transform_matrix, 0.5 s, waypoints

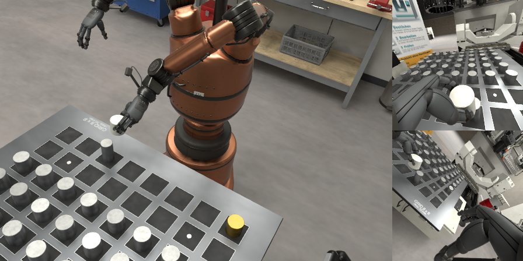R 417 -281 1165, -1 1 -100, 100 -9 -1, 81, tips 13 -10 103, 18 89 104, 3 89 105, -11 90 102. L 616 -2 1051, 33 -55 -77, -85 -53 1, 45, tips 13 -11 104, 20 -68 105, 5 -68 105, -9 -35 47. Camera 1228 607 1808, -65 -34 -67, -53 85 8
right matrix: 0.089 0.996 -0.005 0.417 0.996 -0.089 0.005 -0.281 0.005 -0.005 -1.000 1.165; gripper: 0.081; thumb: 0.013 -0.010 0.103; index: 0.018 0.089 0.104; middle: 0.003 0.089 0.105; ring: -0.011 0.090 0.102
left matrix: 0.414 -0.847 0.334 0.616 -0.647 -0.531 -0.547 -0.002 0.640 0.010 -0.768 1.051; gripper: 0.045; thumb: 0.013 -0.011 0.104; index: 0.020 -0.068 0.105; middle: 0.005 -0.068 0.105; ring: -0.009 -0.035 0.047

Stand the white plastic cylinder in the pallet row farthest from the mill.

right matrix: 0.089 0.996 -0.005 0.417 0.996 -0.089 0.006 -0.281 0.005 -0.006 -1.000 1.165
left matrix: 0.320 -0.911 0.261 0.640 -0.697 -0.412 -0.587 -0.125 0.642 0.006 -0.767 1.033; gripper: 0.030; thumb: 0.015 -0.024 0.103; index: 0.020 -0.063 0.105; middle: 0.005 -0.060 0.104; ring: -0.009 -0.036 0.047
